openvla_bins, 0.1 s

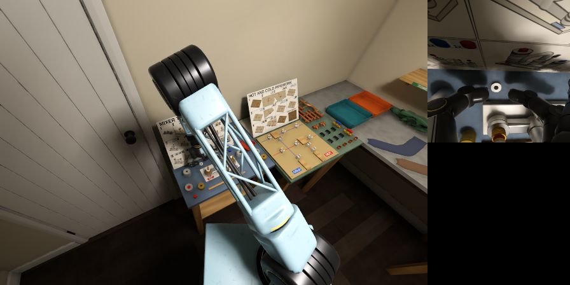R -74 118 1048, 6 61 79, 89 -40 24, 32, tips 0 -29 158, 30 124 157, 0 27 161, -30 120 161. Base. Camera 906, 0 -64 -77

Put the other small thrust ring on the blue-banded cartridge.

128 131 130 128 128 128 54 128 128 128 128 128 128 128 128 128 128 128 128 128 128 128
